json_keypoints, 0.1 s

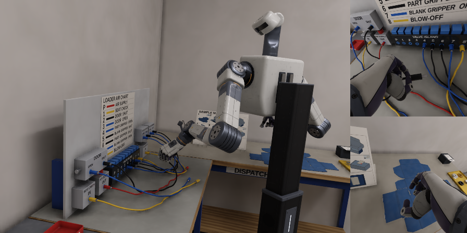R 384 -459 227, 36 4 -93, 10 -99 0, 19, tips 17 23 106, 17 70 107, 6 44 75, -10 40 66, -21 39 59. L 302 391 118, 35 -12 -93, -18 -98 6, 0, tips 18 -40 106, 19 -51 107, 7 -45 62, -10 -43 55, -22 -42 50. Base. Camera -836 1130 574, 81 -56 -16, -55 -83 7
{"right": {"points": [341.3, -463.1, 338.4, 382.4, -439.4, 226.5, 386.4, -478.0, 226.5], "thumb": [17.1, 23.3, 105.8], "index": [17.3, 70.4, 107.4], "middle": [6.4, 43.8, 74.5], "ring": [-9.8, 40.5, 66.1], "little": [-21.4, 38.8, 59.2]}, "left": {"points": [260.1, 405.6, 230.0, 299.9, 381.4, 119.0, 303.4, 401.0, 117.8], "thumb": [17.9, -40.3, 105.5], "index": [19.4, -50.6, 107.1], "middle": [6.7, -45.1, 62.1], "ring": [-10.5, -43.4, 55.3], "little": [-22.0, -42.4, 50.4]}, "base": [0.0, 0.0, 0.000]}

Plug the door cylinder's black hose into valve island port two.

{"right": {"points": [341.5, -463.1, 338.5, 382.6, -439.4, 226.6, 386.6, -478.2, 226.6], "thumb": [17.0, 23.3, 105.8], "middle": [6.4, 43.8, 73.8], "ring": [-9.8, 40.5, 66.3], "little": [-21.1, 38.8, 59.1]}, "left": {"points": [261.9, 441.3, 222.8, 307.6, 427.5, 112.2, 304.6, 447.2, 110.3], "thumb": [20.0, -57.9, 94.2], "index": [23.3, -34.3, 95.7], "middle": [6.7, -45.1, 62.6], "ring": [-10.7, -43.1, 55.2], "little": [-21.4, -41.8, 50.9]}}
